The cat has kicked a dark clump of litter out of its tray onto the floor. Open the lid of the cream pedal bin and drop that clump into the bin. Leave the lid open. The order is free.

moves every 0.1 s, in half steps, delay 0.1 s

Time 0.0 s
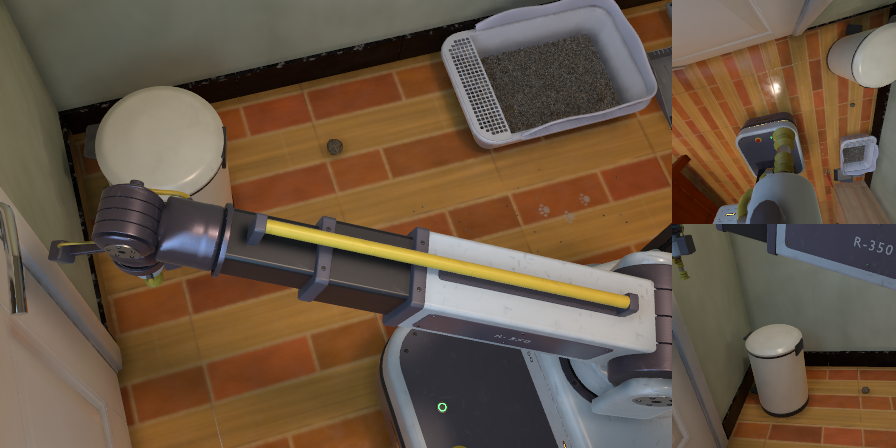C568 R456761341501600500471501596040e479719338

hold
R495510513500504500500
R487524536500512498500
R480542561501518496500
R476556576499524496500
R474562586499528496500
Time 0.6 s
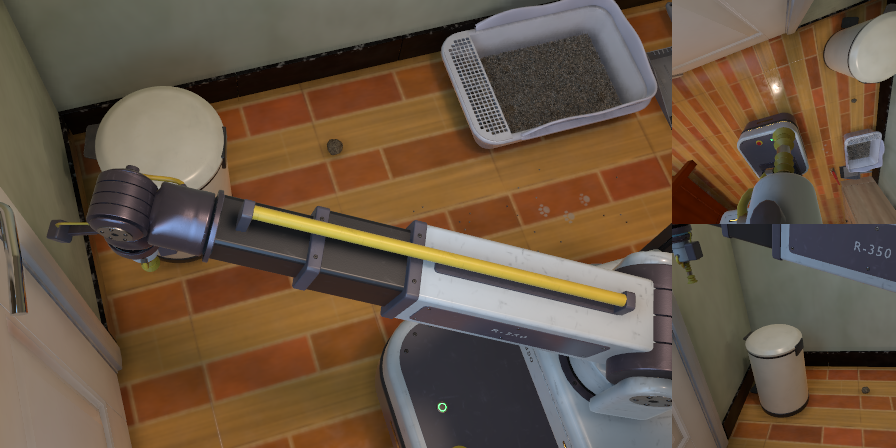C568 R452769352503600499483501599040e474726347

R473564590501530494500
R473562588501528494500
R473560590501528494500
R471560590501528496500
R469562587501530496500
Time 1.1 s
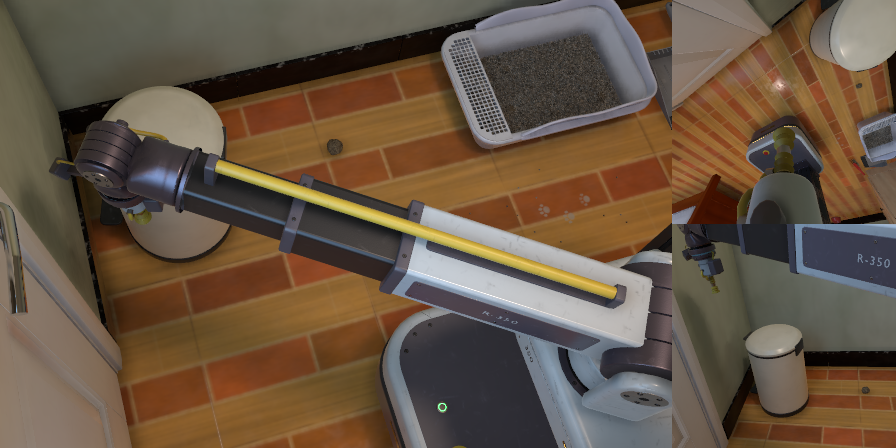C568 R446784373507600498506501600040e466737364

R471562588501530496500
R473560588501528494500
R475560591501528494500
R475560591501528494500
R473560590501528496500
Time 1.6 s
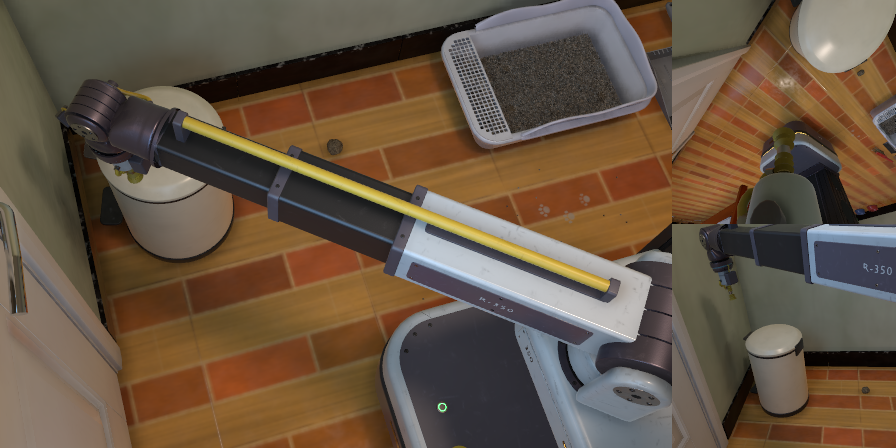C568 R439800396511599496532500595040e456751386

R471560590501528496500
R473560588500530494500
R471558588500530494500
R473558588501528496500
R473560588501528496500
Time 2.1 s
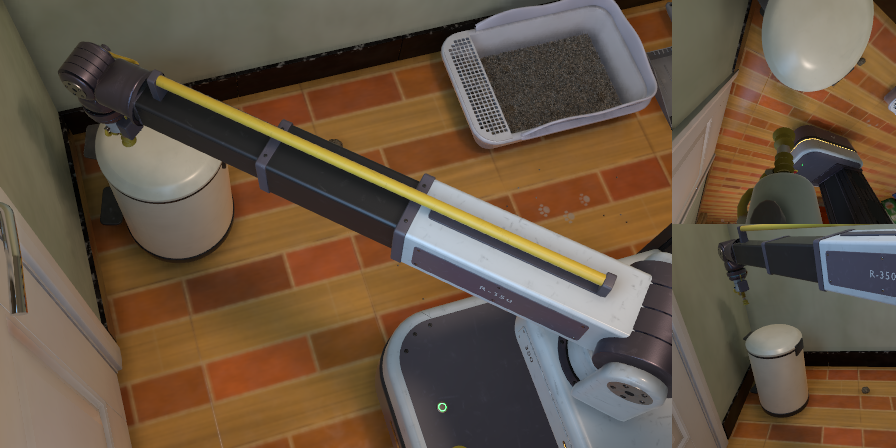C568 R430817421515599493558497581040e444768413

R473562588501530494500
R471564588501532494500
R472564586501530494500
R474564584501530494500
R476566585501532494500
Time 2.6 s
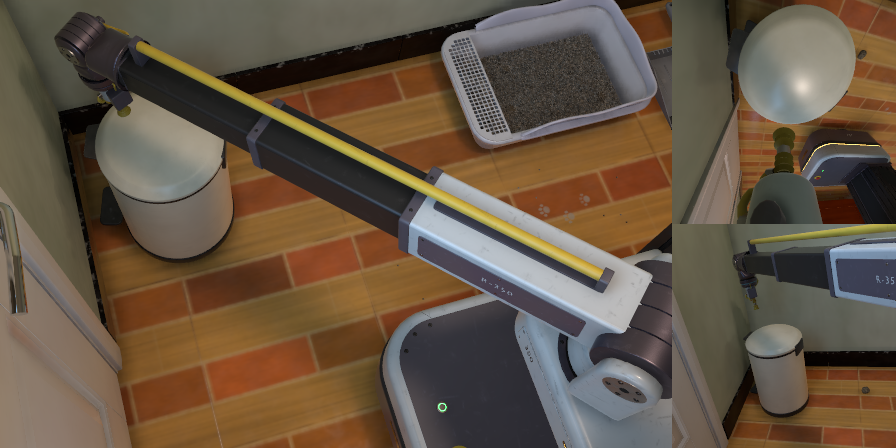C568 R423834443518598489578493562040e434784436

R479568581499534496500
R485566566499532496500
R491554543501528496500
R498542524501522496500
R499528510500514498500
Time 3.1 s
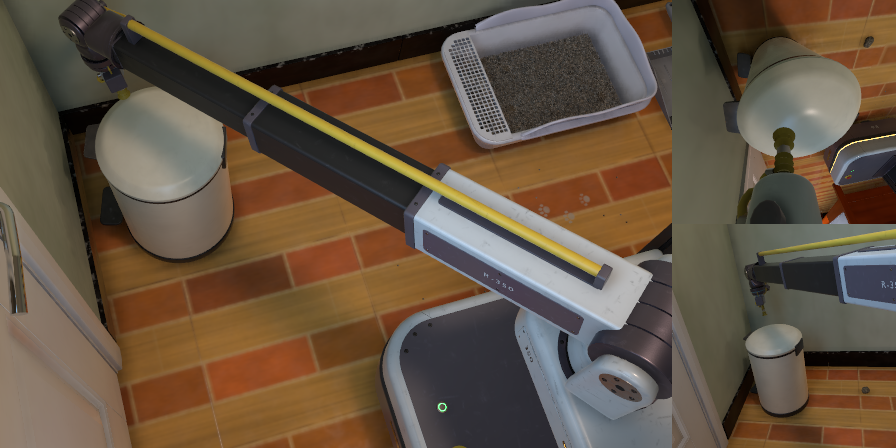C568 R419850458518597484591489539040e429798453

R501514502500508498500
R500506498
hold
hold
hold
R498522491
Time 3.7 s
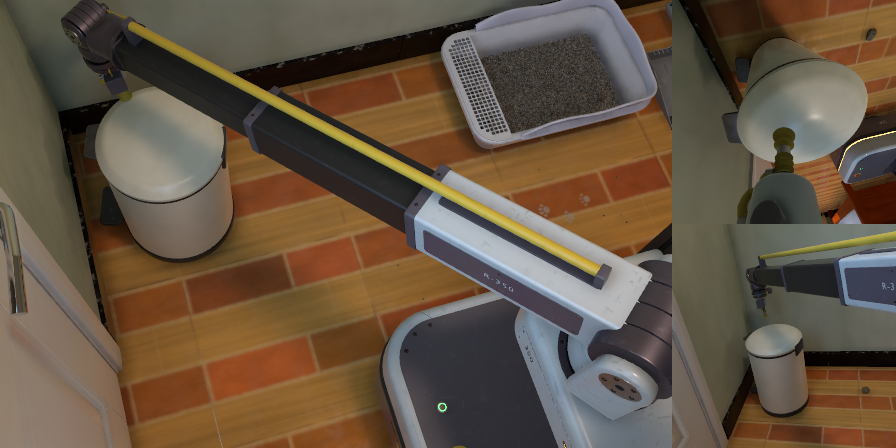C568 R419852458518597483593489536040e429800453

R496542484
R498550485
R502540492
R505530497
R504522499
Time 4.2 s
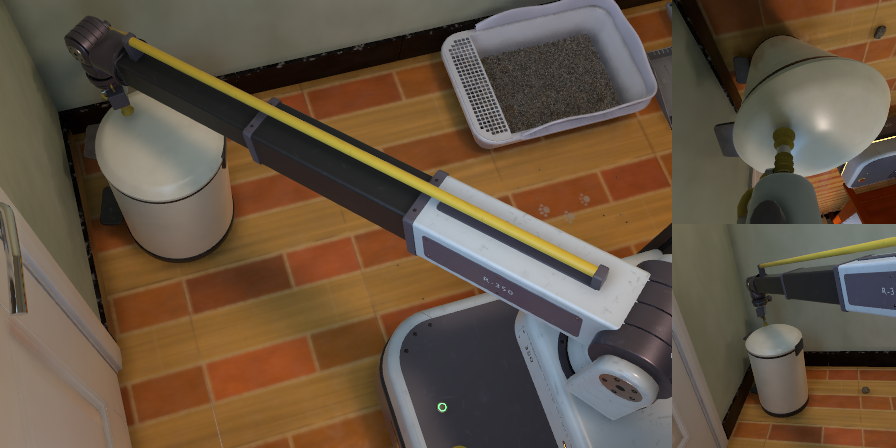C568 R419862455518597483593489536040e429810450

hold
R502504500
R500502500500500500460
hold
hold
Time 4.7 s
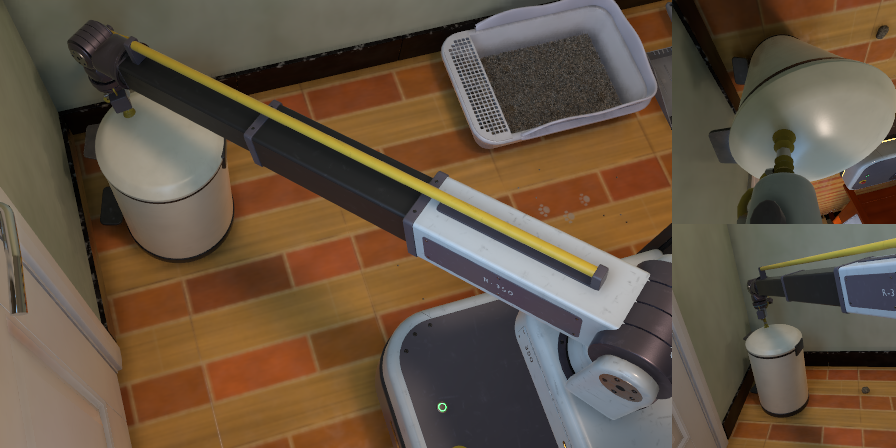C568 R419863455518597483593489536040e429811450

hold
hold
hold
hold
hold
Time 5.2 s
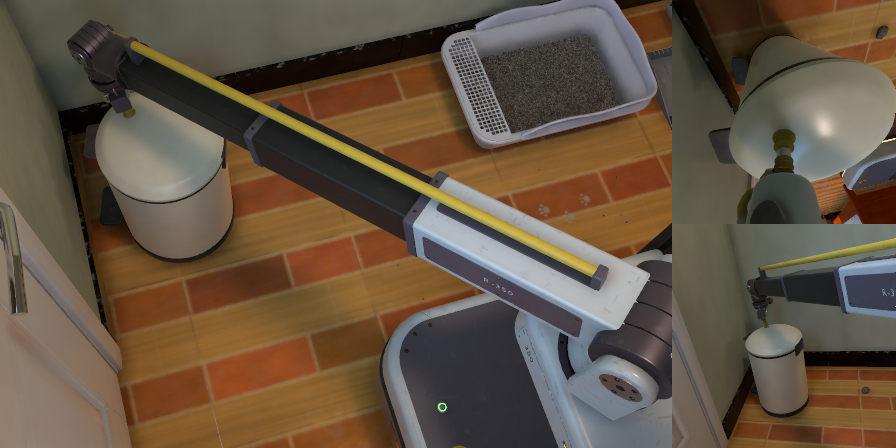C568 R419863455518597484593488536000e429811450

R502490500500500506500
R504478501500500515500
R508462502499500520500
R512454501499500527500
R518444501500500533500
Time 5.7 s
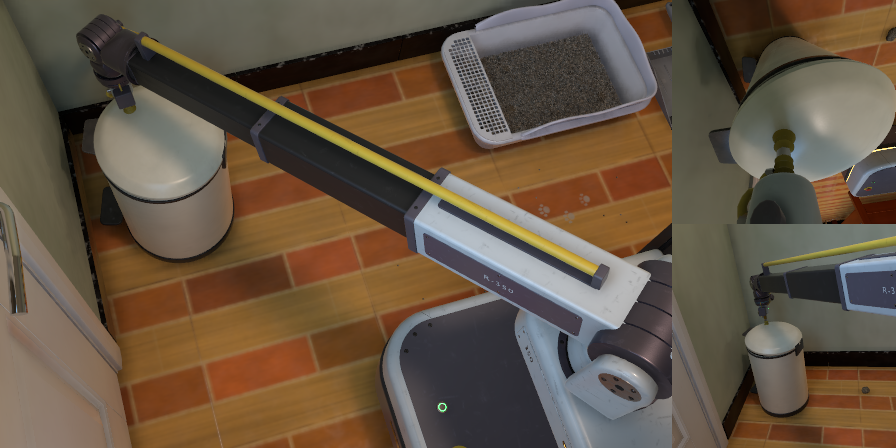C568 R421857455505599484593501536000e437804450

R525438500499500537500
R531438502499500537500
R535440501499500537500
R539444500499500537500
R544448499499500537500
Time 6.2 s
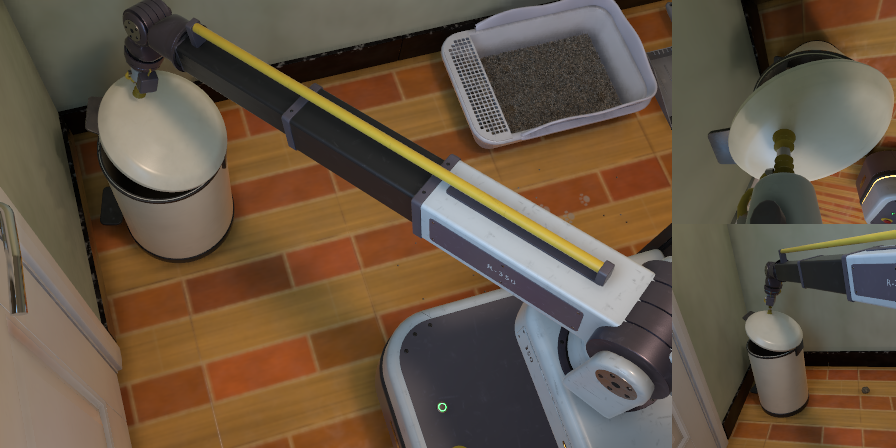C568 R428844456475595483588530537000e455794449

R548452500499500537500
R553454501499500537500
R557458502498500539500
R560462501499500537500
R562466500499500537500
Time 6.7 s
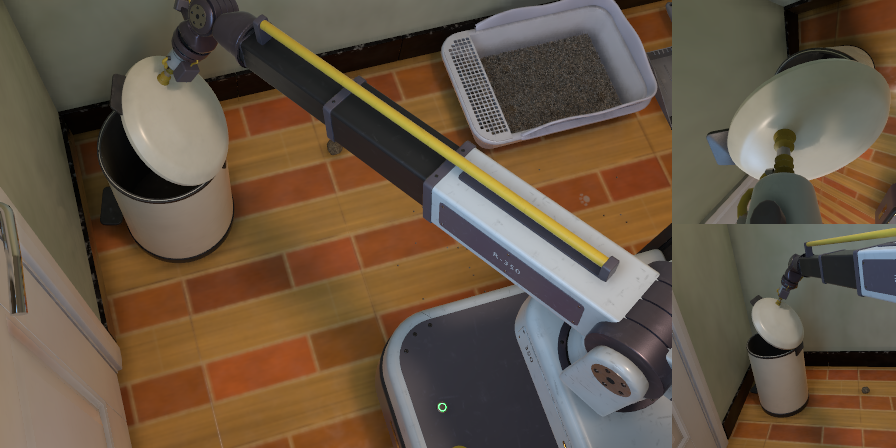C568 R442831456441579482571561536000e486788448

R565470498499500537500
R565476498499500537500
R564480500499500537500
R566486501499500537500
R568492499499500537500
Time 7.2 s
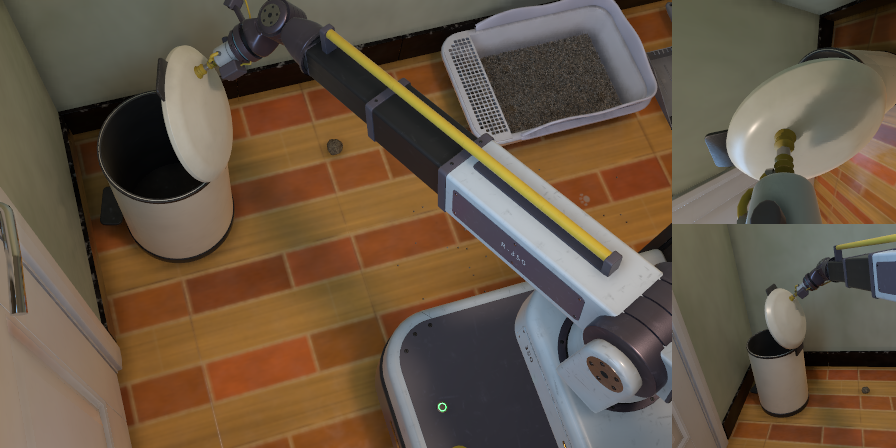C568 R457826456420557482549580536000e507791447

R570496500499500537500
R568502499499500535500
R554504499499500529500
R535506499499498518530
R519504499500498508500
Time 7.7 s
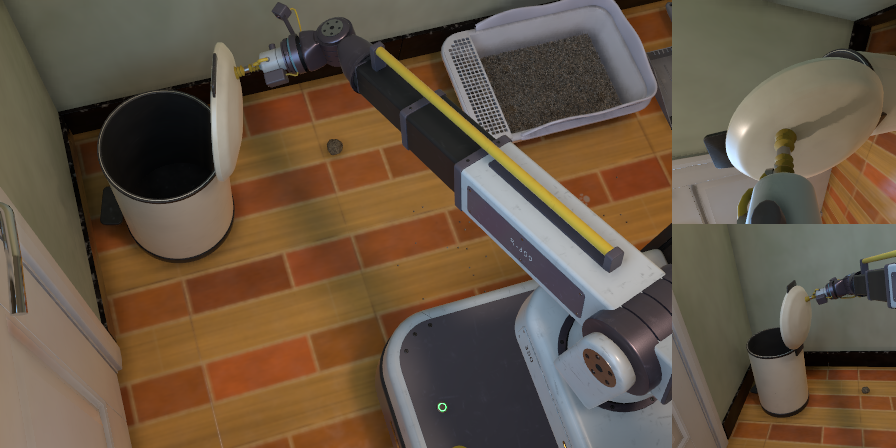C568 R473826457406528482520592535000e531803447

R506502500
hold
hold
hold
hold
hold
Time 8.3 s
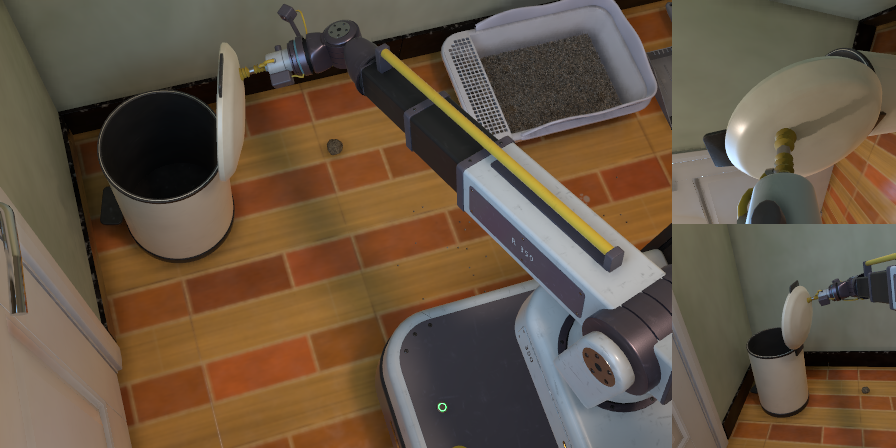C568 R474827457406527481520592535040e531804447

R517506504502502492500
R536516511503502482500
R548542521503502472500
R553572528503504466500
R552592532505504466500
R548596529504502468500
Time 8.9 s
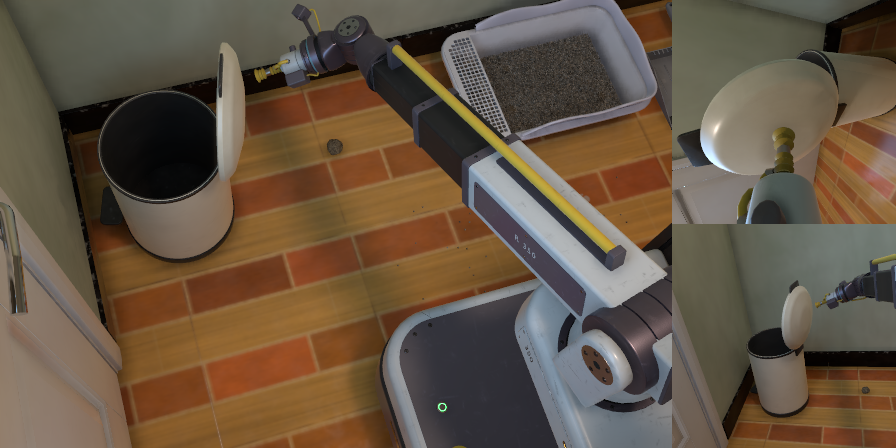C568 R483835460412544484537586536040e537804449

R546598528504502470500
R544602528504502470500
R544602528504502470500
R544602530504504470500
R544602530504504470500
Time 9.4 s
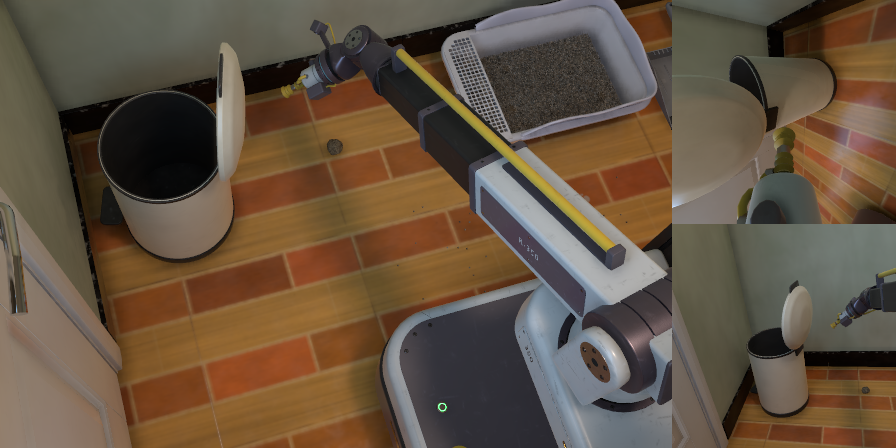C568 R496861468427567487559571538040e540818455

R542602529504502470500
R540598529503502472500
R540598529503502472500
R541600527504502470500
R539600526504502470500
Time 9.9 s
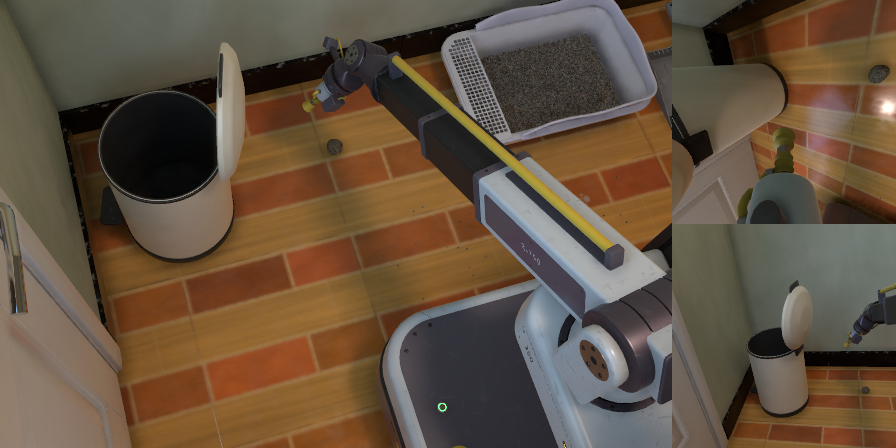C568 R507887476446584491576553538040e541835461

R539598526504504470500
R538598528504504470500
R538602528504502470500
R538604528504502470500
R537606524504502470500
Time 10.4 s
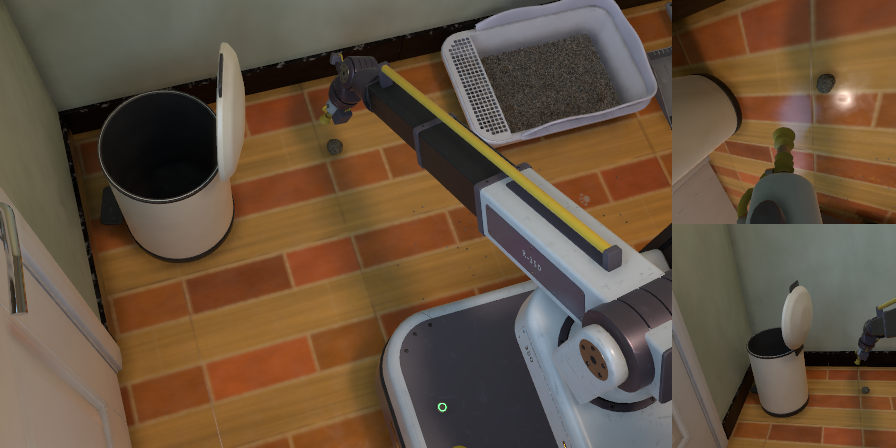C568 R518916484473596495589527538040e539859469

R533600523504504470500
R527586517503504472500
R517566513502502476500
R511544505503500482500
R504526501503500488500
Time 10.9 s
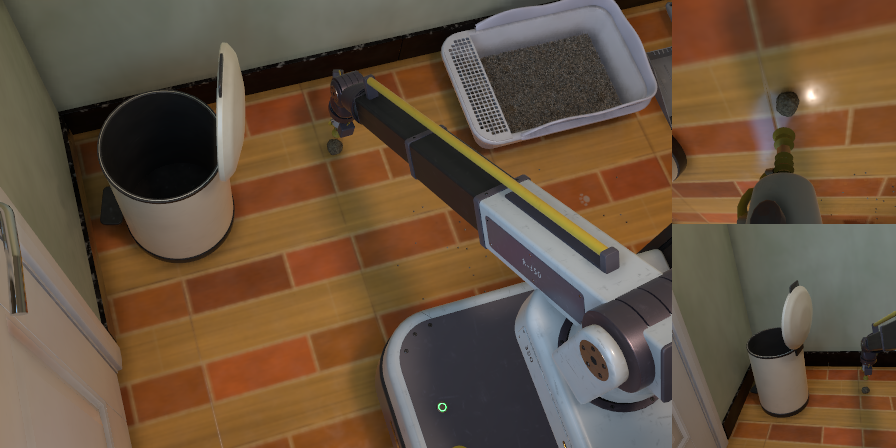C568 R524937488494600498593506536040e535875472

R500510500
hold
hold
R494524500
R491548502
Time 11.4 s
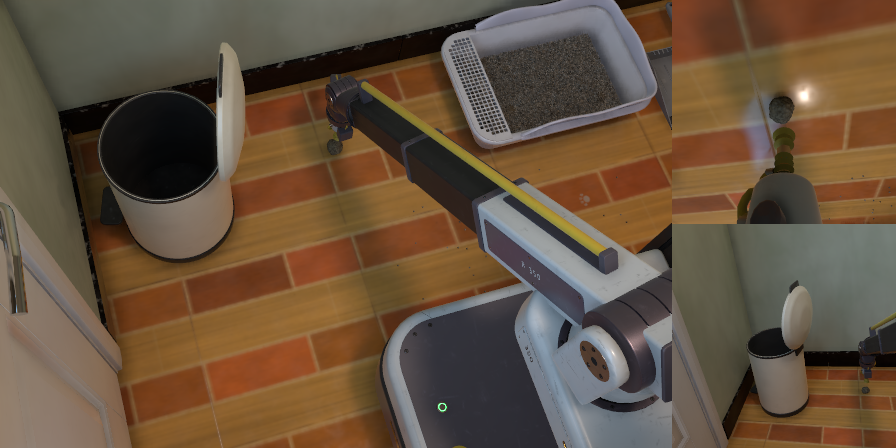C568 R524942489500600499593501536040e533879472

R492554500
R496542499
R500530500
R500520500
R500512500
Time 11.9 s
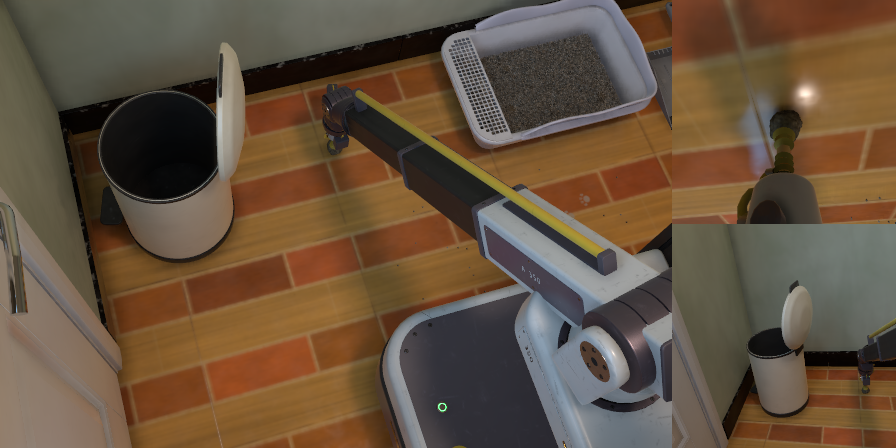C568 R523952489500600499593501536040e531889473

hold
R502502500498500500460
hold
hold
hold
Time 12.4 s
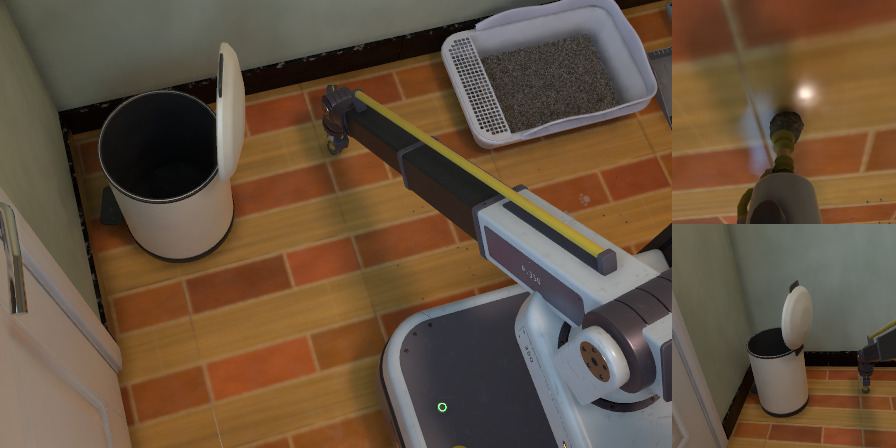C568 R523953489500600499593501536000e531889473

hold
hold
R499504498
hold
hold
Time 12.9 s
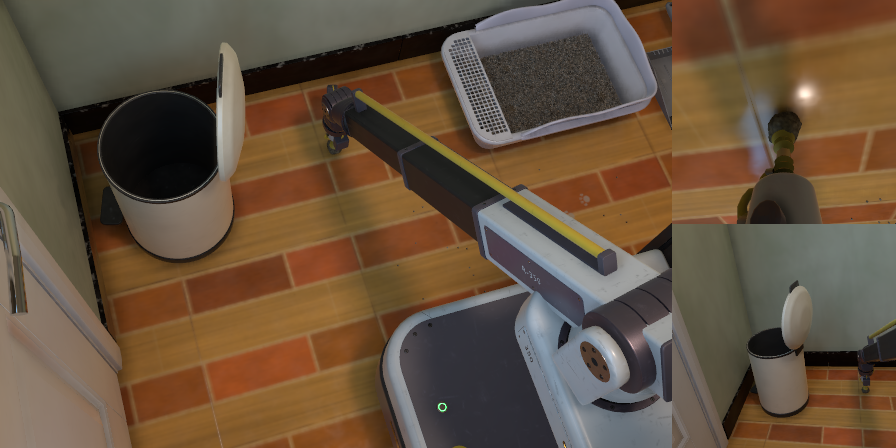C568 R523953489500600499593500536000e531889473

R500504500
hold
hold
R499484496
R497458489500500502500
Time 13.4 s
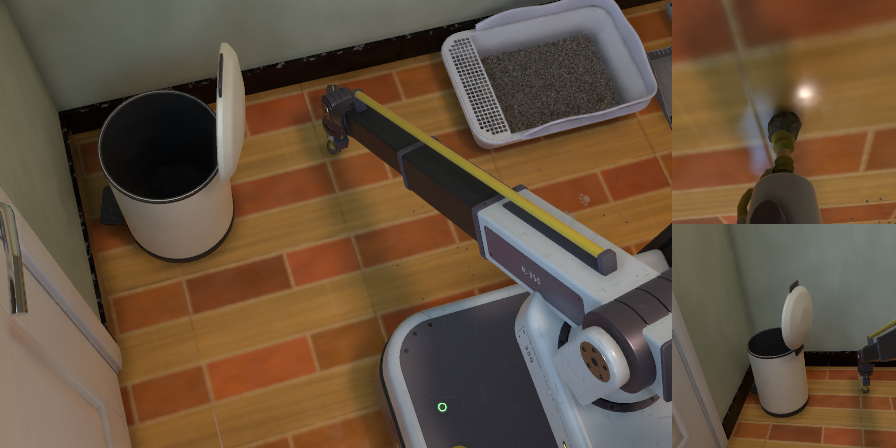C568 R523952488500600499593501536000e531888473

R490430468
R482416448501500502500
R482426442
R485444447500500502500
R492470469
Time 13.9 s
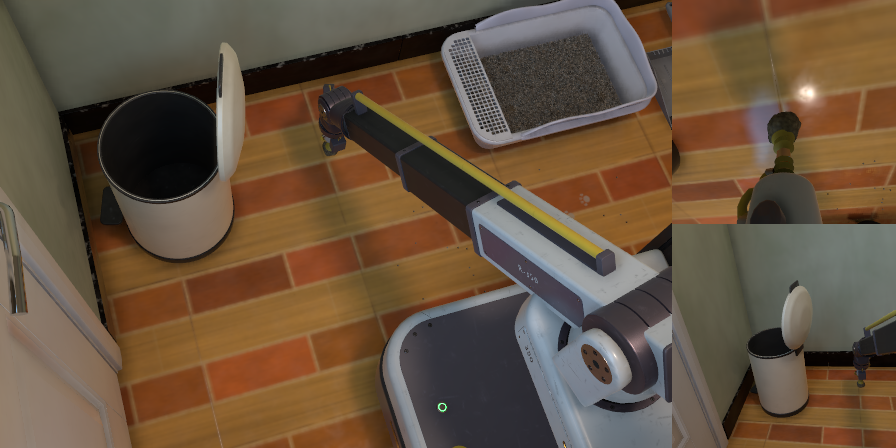C568 R520935478498600500593502536000e530874463

hold
hold
hold
hold
R492480475
R482458448500500502500
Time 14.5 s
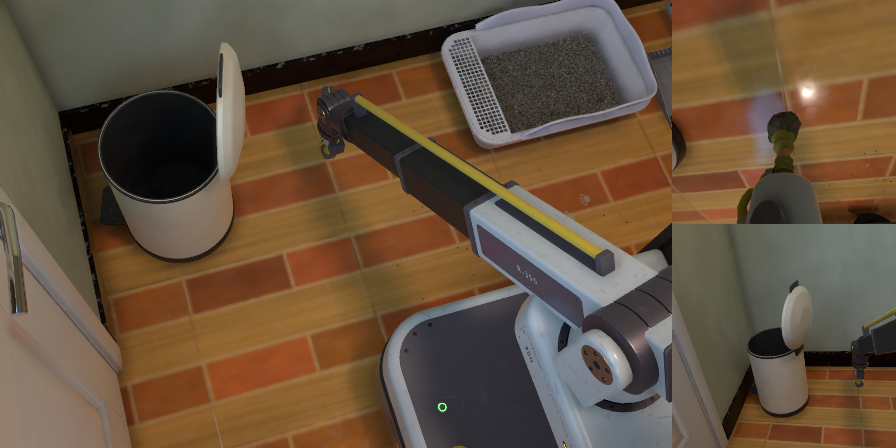C568 R519933475498600499593502536000e529870460

R476442426
R476438417500500502500
R475434411500500502500
R475434411
R475436411500500502500
